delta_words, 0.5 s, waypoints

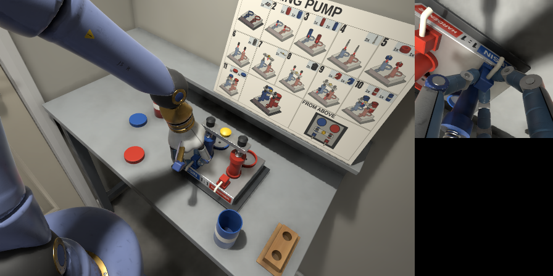R 11 516 404, 25 96 10, -78 14 61, 18, tips 0 -15 146, 15 10 146, -16 10 146. Base. Camera 589, 6 73 68, 100 -8 0

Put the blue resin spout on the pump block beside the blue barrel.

R right 0 open 6t500497501i503502500m497502501
